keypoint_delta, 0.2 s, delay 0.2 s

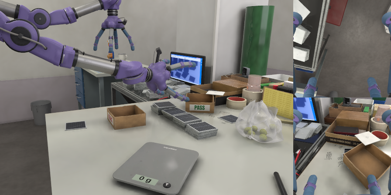R 137 224 1139, 73 23 65, 35 69 -64, 195, tips 0 -110 179, 110 0 178, 0 110 179, -110 0 179. L -192 101 1485, 0 100 0, -2 0 -100, 195, tips 0 110 179, 110 0 179, 0 -110 179, -110 0 179. Camera 361, 0 26 96, 100 0 0

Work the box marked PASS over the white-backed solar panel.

R499501500500500500499500500t500499500i500500500m500501499r500500500 L500500500
